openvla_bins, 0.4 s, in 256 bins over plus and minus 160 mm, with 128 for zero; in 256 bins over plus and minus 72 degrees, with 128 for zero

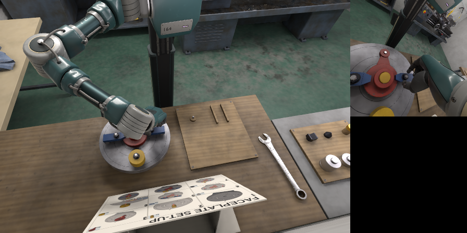R -88 42 734, -1 58 81, 30 -77 56, 14, tips 15 27 124, 15 68 125, 6 43 74, -10 41 66, -21 39 59. Base. Camera 734, 2 -58 -82

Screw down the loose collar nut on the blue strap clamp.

129 129 129 130 95 82 11 128 133 128 129 122 128 128 128 128 128 128 128 128 128 128 128 128 128
